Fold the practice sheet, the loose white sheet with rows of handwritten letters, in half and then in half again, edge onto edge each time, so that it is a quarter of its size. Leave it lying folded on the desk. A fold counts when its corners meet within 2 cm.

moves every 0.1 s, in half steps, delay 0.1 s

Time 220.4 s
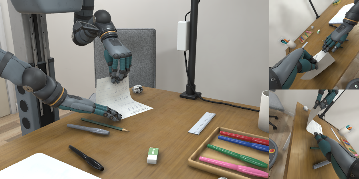C517 R462588441512599507588487545030t555604574i527645596m504653602r483644597l460623585e385504416 L481559480497600493442504581000t516459626i523448626m504448628r487453622l473451610e441534560

L512498488513502509500e548512462
L513498490515502508500e555510463
Rm499496504 L514500487515502508500e559506461
L515500484516502510500e563502460
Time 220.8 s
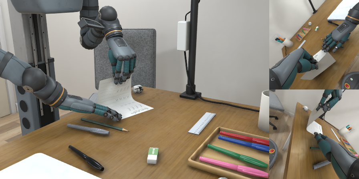C517 R462588441512599507588487545030t555604574i527645596m505653602r483644597l460623585e385504416 L484559477491599504443491582000t515459626i523448626m504448628r487453622l473451610e451536552

L512500483519500511500e562496458
L514498482519502511500e561492456
L517498483517502512500e557490458
L517500483517502512500e556486458
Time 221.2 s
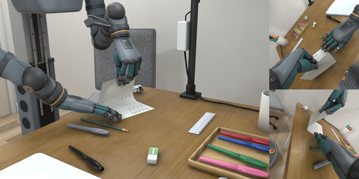C517 R462588441511599507588487545030t555604574i527645596m504653602r483644597l460623585e385504416 L486559474484597516445477581000t515459626i523448626m504448628r487453622l473451610e464536543

L514502482517502512500e554482459
L515502480517502512500e551478458
L516502482518502514500e549474459
L514506482516504515500e547472463
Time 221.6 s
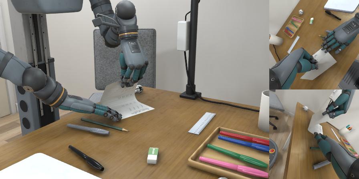C517 R462588441512599507588487545030t555604574i527645596m504653602r483644597l460623585e385504416 L490559469474591531450460577000t515459626i523448626m504448628r487453622l473451610e476532534

L515512484516504515500e542472467
L515516484514502516500e538472469
L515520484514502516500e533470471
L514522487511502515500e529470473
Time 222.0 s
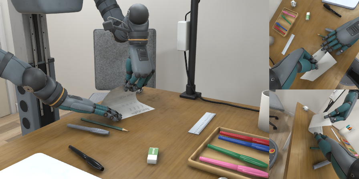C517 R462588441512599507588487545030t555604574i527645596m504653602r483644597l460623585e385504416 L493562466464583542457445572000t515459626i523448626m504448628r487453622l473451610e485526527

L510524489510502513500e526472475
L511528490510502511500e523472474
L513530490509502509500
L513534490506502508500e509472467
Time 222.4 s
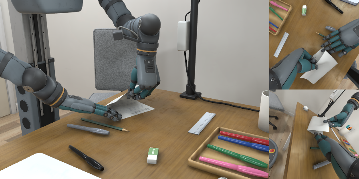C517 R462588441512599507588487545030t555604574i527645596m504653602r483644597l460623585e385504416 L496567463457575550465435567000t515459626i523448626m504448628r487453622l473451610e491519521

L507534490506502508500
L505520496
hold
Rm500496505 L500500504
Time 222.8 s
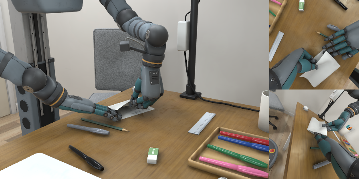C517 R462589441511599507588487545030t555604574i527645596m504653602r483644597l460623585e385504416 L497573461454571554469430565000t515459626i523448626m504448628r487453622l473451610e492514514

L500500504
hold
hold
hold
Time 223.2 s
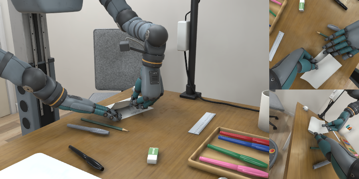C517 R462588441512599507588487545030t555604574i527645596m505654602r483644597l460623585e385504416 L497573461454571554468431565000t515459626i523448626m504448628r487453622l473451610e492515515

hold
L499502503e507494497
L501506502
L503508501
L502506499e507490492
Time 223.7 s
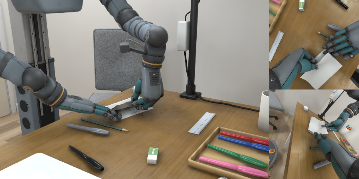C517 R462588441512599507588487545030t555604574i527645596m505654602r483644597l460623585e385504416 L497574461454571554468431565000t515459626i523448626m504448628r487453622l473451610e493514515

L503506501
L502508504
L501508502e503490492
L501508502
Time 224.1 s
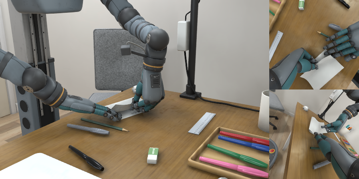C517 R462588441512599507588487545030t555604574i527645596m504653602r483644597l460623585e385504416 L498575461454571554468431565000t515459626i523448626m504448628r487453622l473451610e493513514

L503504501
L498502501e506492493
Rm499496504 L498502501
hold
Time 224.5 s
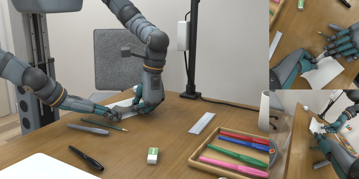C517 R462588441512599507588487545030t555604574i527645596m505653602r483644597l460623585e385504416 L498577460454571554469431565000t515459626i523448626m504448628r487453622l473451610e494511513

R499498503500500500500 L499498503
hold
R500500500
hold
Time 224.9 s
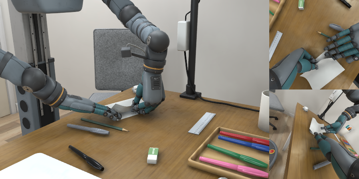C517 R462588441512599507588486545029t555604574i527645596m504652603r483644597l460623585e384504416 L498577460454571554468431565000t515459626i523448626m504448628r487453622l473451610e495511513

Rm500498502
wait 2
Rm500499501 L498502505
hold
L499504503
Le504490494
R496496500 L498504505
